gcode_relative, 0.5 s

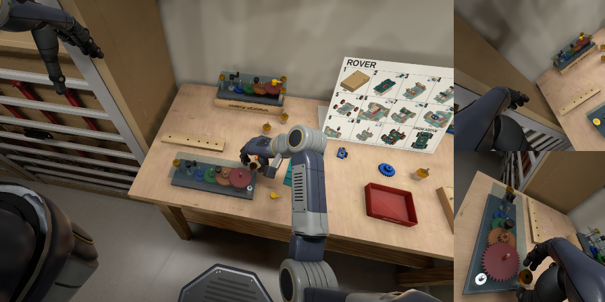R 475 7 85, 0 -1 -100, 46 89 -1, 35, tips 15 22 124, 23 72 126, 7 72 125, -10 40 66, -21 39 60. L 406 374 434, 0 0 -100, -100 0 0, 96, tips 15 12 123, 21 -106 124, 4 -106 125, -13 -107 122, -28 -104 102. Base. Head 12 55. Camera 103 17 685, 56 12 -82, 21 -98 0

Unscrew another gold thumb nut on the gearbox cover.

T1 G91 G1 X0.3 Y-0.8 Z-0.2 A0.1 B0.1 C-56.2 S34.4
T2 G91 G1 X0.0 Y0.1 Z0.0
